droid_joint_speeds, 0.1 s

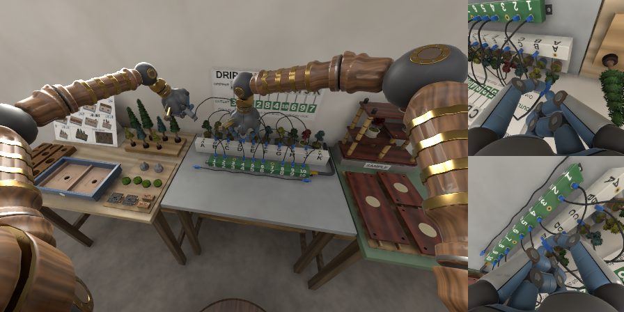R joints 9 112 -113 83 100 -66 69, 784 75 191, 27 0 -96, 96 3 27, 0, tips 0 33 125, 17 -1 178, 0 -27 67, -10 0 174. L joints 56 96 -92 80 110 -57 -25, 875 345 224, 39 -40 -83, -59 59 -56, 0, tips 0 -32 124, 15 0 176, 0 27 67, -13 -2 176. Torso joints 229. Base. Camera 120 16 699, 72 12 -68, 16 -99 0

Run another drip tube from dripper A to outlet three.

[-0.35, 0.06, -0.52, 0.70, -1.55, 0.38, 1.74, 1.00, 0.000, 0.000, 0.000, 0.000, 0.000, 0.000, 0.000, 0.000, 0.000, 0.000, 0.000, 0.000, 0.44, -0.51, 0.03, 0.39, -0.19, 0.46, -0.23, 1.00, 0.000, 0.000, 0.000, 0.000, 0.000, 0.000, 0.000, 0.000, 0.000, 0.000, 0.000, 0.000, 0.000, 0.000, 0.000, 0.00]
